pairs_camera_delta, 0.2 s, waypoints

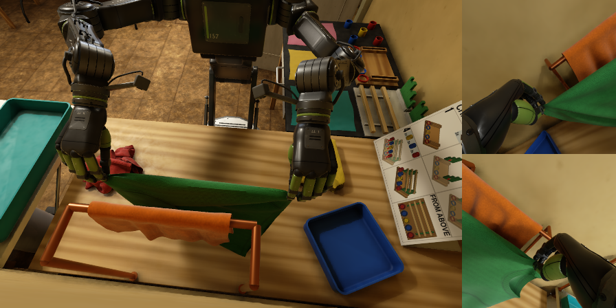R -271 39 492, -3 78 63, -9 63 -78, 0, tips 16 43 122, 20 58 126, 5 57 125, -12 51 122, -28 53 109. L 128 74 469, -3 78 63, 9 -62 78, 0, tips 18 -47 122, 23 -59 126, 4 -54 124, -12 -52 122, -28 -54 109. Base. Camera 812, 0 -52 -86

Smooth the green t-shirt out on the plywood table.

R: position x=+0 y=-1 z=+0 rotation rx=-0.1 ry=+0.0 rz=+0.0 grip=+1 thumb thumb_x=+3 thumb_y=+24 thumb_z=-12 index index_x=-1 index_y=-18 index_z=-7 middle middle_x=+0 middle_y=-7 middle_z=-3 ring ring_x=+0 ring_y=+1 ring_z=+0 little little_x=+0 little_y=+0 little_z=+0 | L: position x=+1 y=+1 z=+0 rotation rx=+0.4 ry=+0.1 rz=-0.1 thumb thumb_x=+1 thumb_y=-21 thumb_z=-11 index index_x=-3 index_y=+18 index_z=-7 middle middle_x=+1 middle_y=+4 middle_z=-2 ring ring_x=+0 ring_y=+0 ring_z=+0 little little_x=+0 little_y=+0 little_z=+0 | base forward=+0 left=+1 turn_left=+0.0
